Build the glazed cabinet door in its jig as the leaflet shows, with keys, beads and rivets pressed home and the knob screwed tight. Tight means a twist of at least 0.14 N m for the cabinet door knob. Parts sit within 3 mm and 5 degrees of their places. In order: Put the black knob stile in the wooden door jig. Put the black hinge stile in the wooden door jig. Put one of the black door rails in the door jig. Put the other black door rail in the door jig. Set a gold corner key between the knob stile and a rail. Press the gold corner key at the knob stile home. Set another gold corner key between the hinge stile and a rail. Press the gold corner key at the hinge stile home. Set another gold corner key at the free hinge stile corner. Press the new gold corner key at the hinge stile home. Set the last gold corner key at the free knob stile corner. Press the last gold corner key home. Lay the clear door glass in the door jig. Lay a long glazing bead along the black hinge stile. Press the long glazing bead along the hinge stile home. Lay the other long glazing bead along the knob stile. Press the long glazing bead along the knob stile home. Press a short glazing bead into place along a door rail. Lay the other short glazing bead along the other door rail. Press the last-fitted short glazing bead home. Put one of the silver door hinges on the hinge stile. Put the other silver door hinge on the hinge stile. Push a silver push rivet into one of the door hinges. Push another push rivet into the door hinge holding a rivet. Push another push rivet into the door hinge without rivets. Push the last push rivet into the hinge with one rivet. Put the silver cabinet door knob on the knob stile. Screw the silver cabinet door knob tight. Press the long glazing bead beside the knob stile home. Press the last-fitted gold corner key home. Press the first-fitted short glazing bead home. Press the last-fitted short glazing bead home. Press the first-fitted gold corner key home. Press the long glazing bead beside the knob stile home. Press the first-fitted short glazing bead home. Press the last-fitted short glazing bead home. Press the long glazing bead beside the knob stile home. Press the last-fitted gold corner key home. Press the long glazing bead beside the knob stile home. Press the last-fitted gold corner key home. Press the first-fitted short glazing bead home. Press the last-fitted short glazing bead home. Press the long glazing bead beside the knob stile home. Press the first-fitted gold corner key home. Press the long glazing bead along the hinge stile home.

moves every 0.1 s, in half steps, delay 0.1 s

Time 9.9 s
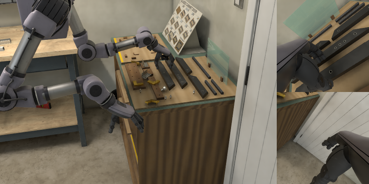C530 R479686504500600490598502518096t515488623i526605624m505606625r484606622l460602603e375636492 L528694655500600500401500483055t515488624i524418626m505419625r489460566l473463560e428653628

Li500499500l500500501
Lm500496501r500500501l500500501
hold
L500502500
L502514499501498502500
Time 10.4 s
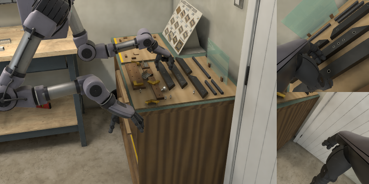C530 R479686504500600490598502518096t515488623i526605624m505606625r484606622l460602603e375636492 L528695655500600500401500483053t515487624i524419626m505419625r489460566l473463560e427653628

L503528501t500497500i500502500m500502500
L502530499t500494500i500505500m500505500
L500526500m500505500
Lt500495500i500505500m500505500
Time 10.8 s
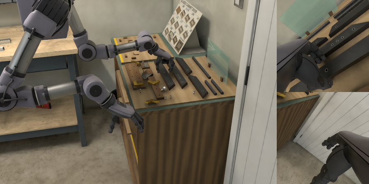C530 R479686504500600490598502518096t515488623i526605624m505606625r484606622l460602603e375636492 L529699655499600500402500482049t515485624i523421626m505421625r489460566l473463560e428653628

L500506500t500496500i499505500m500505500
Lt500496500i499506500m500505500
Lt500496500i499506500m500505500
Lt500501500i499506500m500505500
